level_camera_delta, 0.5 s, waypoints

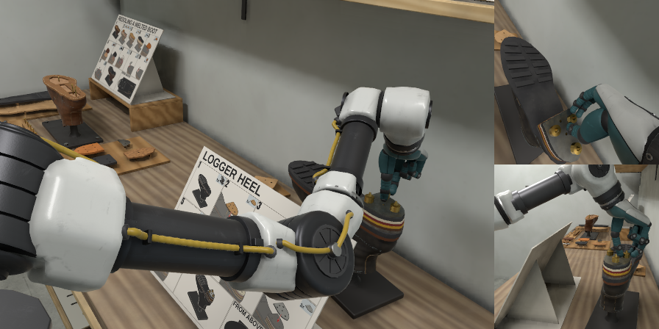R 290 420 763, 0 100 -1, 45 1 89, 18, tips 16 30 124, 24 63 125, 6 62 125, -10 43 56, -22 42 51. Base. Camera 658, 2 44 90, 100 -4 0

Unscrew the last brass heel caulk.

R499501501500612499502t499499500i500500501m500502500r500498506l500498506 B500500500
